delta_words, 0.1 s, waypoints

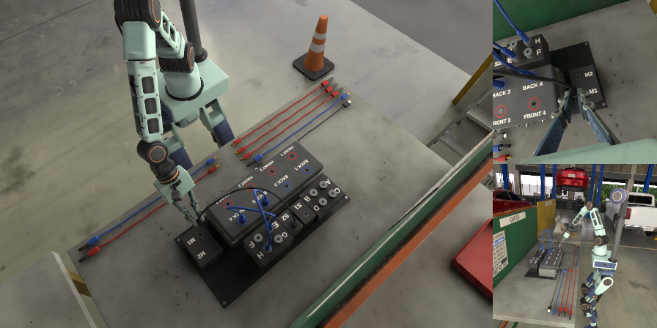R -171 993 370, 32 88 -36, -76 1 -65, 14. Base. Camera 1161, -1 87 50, 100 1 0

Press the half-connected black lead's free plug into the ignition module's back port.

R right 16 down 23 near 34 tipnear 1 cw 1 close 7 B500500500
